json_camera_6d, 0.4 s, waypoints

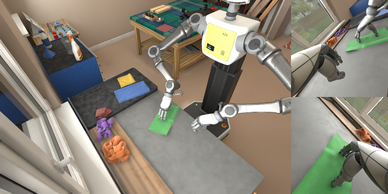R 163 133 1316, 6 71 70, -50 63 -59, 95, tips 10 -5 134, 25 107 135, 6 106 135, -11 107 131. L 343 197 1084, -11 70 71, 99 6 10, 30, tips 15 -28 134, 25 -74 135, 7 -74 135, -11 -74 131. Base. Camera 1061, -7 -69 -72
{"right": {"position": [0.163, 0.133, 1.316], "rotation": [0.863, 0.316, -0.394, -0.501, 0.632, -0.591], "gripper": 0.095, "thumb": [0.010, -0.005, 0.134], "index": [0.025, 0.107, 0.135], "middle": [0.006, 0.106, 0.135], "ring": [-0.011, 0.107, 0.131]}, "left": {"position": [0.343, 0.197, 1.084], "rotation": [-0.026, -0.716, 0.698, 0.994, 0.058, 0.096], "gripper": 0.030, "thumb": [0.015, -0.028, 0.134], "index": [0.025, -0.074, 0.135], "middle": [0.007, -0.074, 0.135], "ring": [-0.011, -0.074, 0.131]}, "base": [0.000, 0.000, 0.000]}

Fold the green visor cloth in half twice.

{"right": {"position": [0.177, 0.131, 1.320], "rotation": [0.754, 0.433, -0.494, -0.654, 0.564, -0.504], "gripper": 0.094, "thumb": [0.009, -0.004, 0.134], "index": [0.025, 0.106, 0.135], "middle": [0.006, 0.105, 0.136], "ring": [-0.011, 0.106, 0.131]}, "left": {"position": [0.342, 0.198, 1.084], "rotation": [-0.026, -0.716, 0.697, 0.994, 0.057, 0.096], "gripper": 0.031, "thumb": [0.015, -0.028, 0.134], "index": [0.025, -0.074, 0.136], "middle": [0.007, -0.074, 0.135], "ring": [-0.011, -0.075, 0.132]}, "base": [0.000, 0.000, 0.000]}
